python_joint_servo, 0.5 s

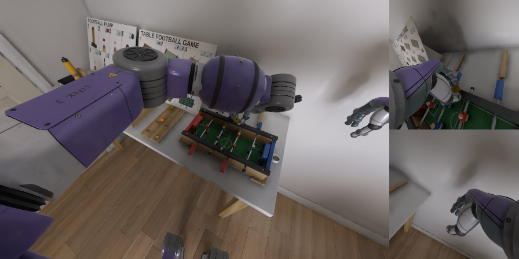R joints 135 78 -107 107 64 -61 52, 541 -394 931, 0 0 -100, 96 -27 0, 34, tips 15 22 124, 23 72 126, 6 72 126, -10 40 66. L joints 116 2 -97 83 52 -98 114, 559 -58 863, 1 0 -100, -84 -54 -1, 19, tips 16 -29 124, 24 -63 126, 6 -64 125, -10 -40 65. Torso joints 366. Base. Head 14 52. Camera 178 18 1238, 60 15 -78, 25 -97 0
right.servo_j([2.359, 1.357, -1.861, 1.864, 1.109, -1.072, 0.916])
right.gripper.move(0.034)
right.move_thumb(0.015, 0.022, 0.124)
right.move_index(0.023, 0.072, 0.126)
right.move_middle(0.006, 0.072, 0.126)
right.move_ring(-0.010, 0.040, 0.066)
left.servo_j([2.029, 0.038, -1.694, 1.444, 0.906, -1.705, 1.985])
left.gripper.move(0.019)
left.move_thumb(0.016, -0.029, 0.124)
left.move_index(0.024, -0.063, 0.126)
left.move_middle(0.006, -0.064, 0.125)
left.move_ring(-0.010, -0.040, 0.065)
torso.move(0.366)
base.move(0.000, 0.000, 0.000)
head.move(0.248, 0.900)

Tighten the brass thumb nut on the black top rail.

right.servo_j([2.360, 1.358, -1.860, 1.865, 1.111, -1.074, 0.915])
right.move_thumb(0.015, 0.023, 0.124)
right.move_index(0.023, 0.071, 0.125)
right.move_middle(0.006, 0.072, 0.125)
left.servo_j([2.094, 0.359, -1.767, 1.682, 0.979, -0.971, 1.027])
left.gripper.move(0.001)
left.move_thumb(0.018, -0.058, 0.112)
left.move_index(0.021, -0.047, 0.120)
left.move_middle(0.006, -0.049, 0.119)
left.move_ring(-0.010, -0.040, 0.060)
torso.move(0.365)
